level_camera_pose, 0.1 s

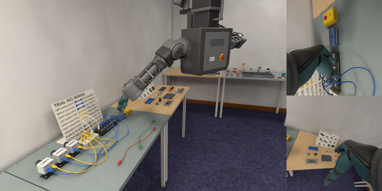R 431 59 1688, 0 100 0, -60 0 80, 96, tips 15 -12 123, 21 106 124, 4 106 125, -13 107 122. L -203 557 1293, -30 78 -55, 39 -42 -81, 16, tips 15 -25 125, 15 -69 125, 6 -43 74, -10 -40 65. Base. Camera 681, -1 30 95, 100 4 0
R608515672500600500440500580096t500500500i500500500m500500500r500500500 L449639573470578445539458419016t500500500i500500500m500500500r500500500 B500500500

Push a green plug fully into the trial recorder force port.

L454640566476582448517450415016
